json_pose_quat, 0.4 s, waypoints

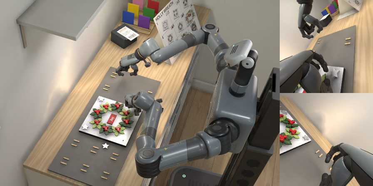R 574 -213 99, 0 0 -100, 98 20 0, 16, tips 17 24 108, 26 68 109, 6 44 74, -13 40 66. L 482 -35 51, 2 0 -100, -63 78 -1, 9, tips 17 -28 107, 25 -61 109, 6 -45 65, -14 -43 57. Base. Camera 241 1154 1486, 12 -67 -73, -96 -26 7
{"right": {"position": [0.574, -0.213, 0.099], "rotation": [0.001, 0.634, 0.773, -0.001], "gripper": 0.016, "thumb": [0.017, 0.024, 0.108], "index": [0.026, 0.068, 0.109], "middle": [0.006, 0.044, 0.074], "ring": [-0.013, 0.040, 0.066]}, "left": {"position": [0.482, -0.035, 0.051], "rotation": [0.009, -0.332, 0.943, -0.005], "gripper": 0.009, "thumb": [0.017, -0.028, 0.107], "index": [0.025, -0.061, 0.109], "middle": [0.006, -0.045, 0.065], "ring": [-0.014, -0.043, 0.057]}, "base": [0.000, 0.000, 0.000]}

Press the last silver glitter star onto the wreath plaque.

{"right": {"gripper": 0.017, "thumb": [0.017, 0.023, 0.107]}, "left": {"position": [0.496, 0.009, 0.065], "rotation": [0.003, -0.094, 0.996, -0.002], "gripper": 0.017, "thumb": [0.017, -0.024, 0.107], "index": [0.026, -0.069, 0.109], "middle": [0.006, -0.044, 0.074], "ring": [-0.014, -0.040, 0.065]}}
